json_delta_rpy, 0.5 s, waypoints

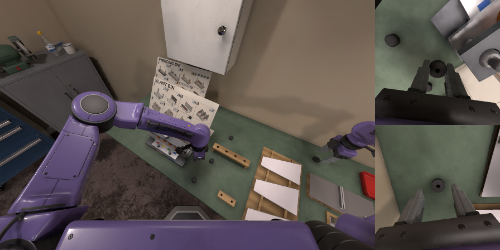R 404 -710 58, 0 0 -100, -92 39 0, 54. L 397 -47 54, 0 0 -100, 99 13 0, 31. Base. Head 0 52. Camera 125 0 672, 62 0 -79, 0 -100 0

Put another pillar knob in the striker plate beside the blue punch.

{"right": {"position": {"x": -0.1, "y": 0.0, "z": 0.0}, "grip": 0.58}, "left": {"position": {"x": 100.9, "y": 49.1, "z": 77.6}, "rotation": {"roll": 0.0, "pitch": 0.3, "yaw": 21.4}, "grip": 0.23}}
